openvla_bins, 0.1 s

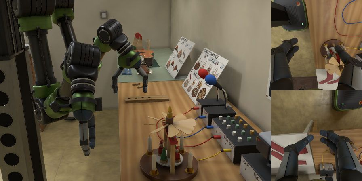R -128 147 724, 2 95 32, -7 -31 95, 16, tips 0 -17 146, 12 16 146, -12 16 147. L -22 -7 1088, 2 95 31, 99 1 -10, 99, tips 0 59 145, 12 -58 147, -12 -58 147. Base. Camera 576, -2 -95 -31

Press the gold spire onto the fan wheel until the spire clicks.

done
